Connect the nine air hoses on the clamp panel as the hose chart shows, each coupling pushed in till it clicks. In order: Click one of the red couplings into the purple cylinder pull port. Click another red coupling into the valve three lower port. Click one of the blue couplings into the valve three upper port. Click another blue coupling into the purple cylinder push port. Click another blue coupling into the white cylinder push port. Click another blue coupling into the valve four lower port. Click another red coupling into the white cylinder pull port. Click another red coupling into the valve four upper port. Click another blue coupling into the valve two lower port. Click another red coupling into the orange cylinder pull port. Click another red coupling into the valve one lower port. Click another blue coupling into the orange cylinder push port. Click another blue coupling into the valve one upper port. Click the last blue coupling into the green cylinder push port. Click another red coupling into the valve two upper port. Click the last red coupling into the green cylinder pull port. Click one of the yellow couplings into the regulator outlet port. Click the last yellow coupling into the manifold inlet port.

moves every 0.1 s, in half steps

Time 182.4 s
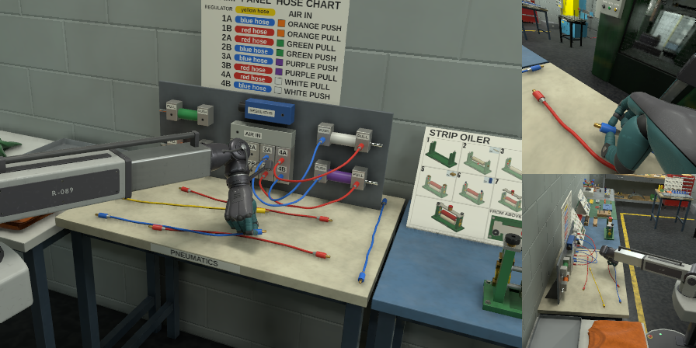C522 R503671563537593497479505402000t514537604i519558602m507532570r492529564l483531556e467622578

R514546451502528501500
R507546473500516500500
R503530492
Rt505521483i504480484r500500498
Rt504518487i504483488m500499499l500500499
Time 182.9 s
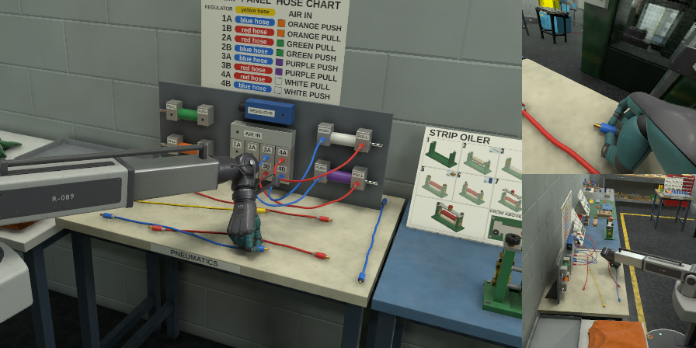C522 R505678557536593494468506405000t514537604i520558602m507532570r492528563l483531556e472629573

Rl501500500
R500504500t505520484i504481485
Rt505521483i505480484m500501501l501500502
R502500501500500500500
hold
